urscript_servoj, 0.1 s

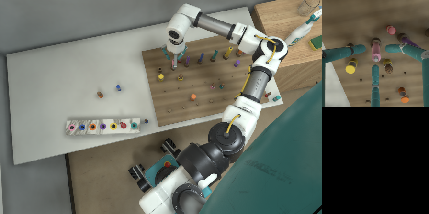R joints 70 72 -76 98 -97 86 1, 476 -385 102, 0 0 -100, -92 -40 0, 43, tips 0 -28 199, 24 14 200, -24 14 200. Torso joints 384. Base. Camera 91 1 1212, 20 -16 -97, -62 -79 0
servoj([1.2299, 1.2618, -1.3178, 1.7035, -1.6951, 1.4937, 0.0199])
rq_move(192)
set_thumb([0.000, -0.028, 0.199])
set_index([0.024, 0.014, 0.200])
set_middle([-0.024, 0.014, 0.200])
set_torso([0.384])
set_base([0.000, 0.000, 0.0000])

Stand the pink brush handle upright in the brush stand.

servoj([1.2138, 1.2606, -1.3229, 1.7012, -1.7026, 1.4725, 0.0195])
set_base([0.000, 0.000, 0.0002])
